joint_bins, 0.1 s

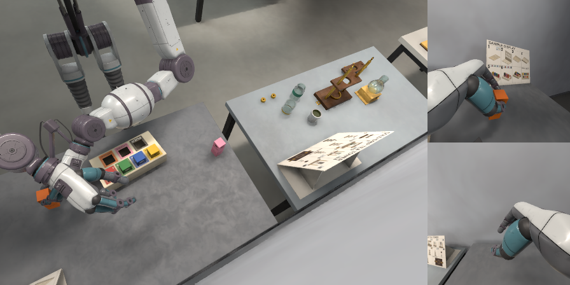R joints 109 54 -116 111 10 -17 140, 734 -83 357, 17 76 -62, 98 -7 19, 24, tips 22 27 153, 22 88 155, 8 55 93. L joints 42 14 -67 103 0 -39 89, 558 -308 140, 5 -77 -63, -97 12 -22, 18, tips 21 -30 153, 23 -82 155, 8 -54 86. Torso joints 550. Base. Camera 978 -81 1049, -34 35 -88, 49 86 15

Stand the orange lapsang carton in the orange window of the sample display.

128 128 128 128 128 128 128 50 128 128 128 128 128 128 128 128 128 127 132 131 140 129 115 127 6 128 128 128 128 128 128 128 128 128 128 128 128 128
